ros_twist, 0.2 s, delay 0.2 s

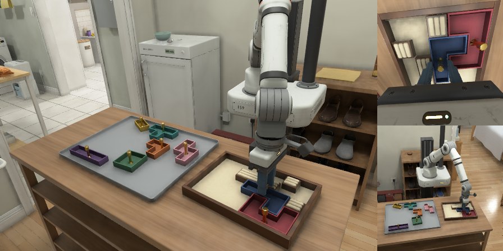R 577 223 911, 1 0 -100, 100 -8 1, 32. Base. Camera 1131 409 1378, -71 -54 -45, -58 81 -6

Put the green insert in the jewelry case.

twist: {linear: {x: 0.002, y: -0.007, z: 0.103}, angular: {x: 0.00, y: 0.00, z: 0.00}}
gripper: {position: 0.032}
cmd_vel: {linear: {x: 0.000, y: 0.000}, angular: {z: 0.00}}
